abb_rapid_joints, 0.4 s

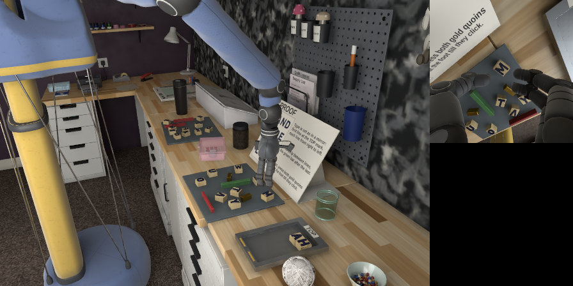R joints 79 70 -122 84 -48 0 -117, 601 -716 826, 0 -1 -100, -74 -68 1, 40, tips 0 -32 159, 15 31 160, -15 31 161. Torso joints 934. Base. Camera -36 -1573 1460, 41 82 -41, 89 -46 -4
MoveAbsJ [78.8,69.8,-121.7,83.6,-47.8,-0.3,-117.4], vmax, fine, tool0;
g_MoveTo 40.5;
Set_thumb [0.0,-32.2,158.8];
Set_index [15.2,30.7,160.3];
Set_middle [-15.2,30.8,160.6];
Set_torso [933.9];
Set_base [0.0,0.0,0.0];

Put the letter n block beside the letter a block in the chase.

MoveAbsJ [80.5,64.1,-124.4,88.2,-47.2,-3.2,-134.6], vmax, fine, tool0;
g_MoveTo 40.6;
Set_thumb [0.0,-32.4,158.9];
Set_index [15.2,30.6,160.2];
Set_middle [-15.2,31.0,160.5];
Set_torso [932.0];
Set_base [0.0,0.1,0.0];
